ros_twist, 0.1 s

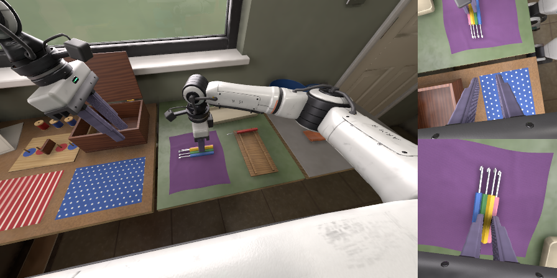R 471 -39 29, 0 -1 -100, 100 -1 0, 16. L 442 188 202, 0 -21 -98, -100 1 -1, 32. Base. Head -10 52. Camera 144 -13 497, 61 -11 -79, -17 -98 0

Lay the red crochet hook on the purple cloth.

right_twist: {linear: {x: -0.005, y: 0.001, z: 0.049}, angular: {x: 0.00, y: 0.00, z: 0.00}}
right_gripper: {position: 0.016}
left_twist: {linear: {x: 0.000, y: 0.000, z: 0.000}, angular: {x: 0.00, y: 0.00, z: 0.00}}
left_gripper: {position: 0.032}
cmd_vel: {linear: {x: 0.000, y: 0.000}, angular: {z: 0.00}}
head: {pan: 0.00, tilt: 0.00}
